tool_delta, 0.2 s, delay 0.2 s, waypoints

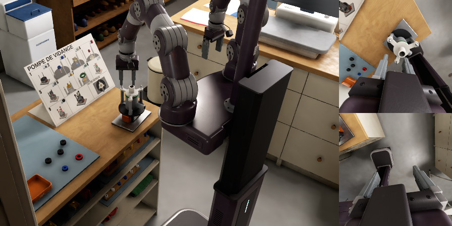R 246 850 1540, 0 100 0, 67 0 74, 94. L -129 940 1397, 0 100 -1, 100 0 7, 42. Base. Camera 1159, 4 62 78, 100 -6 0

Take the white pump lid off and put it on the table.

R500499500500500500500 L511516512499501501500 B500499500
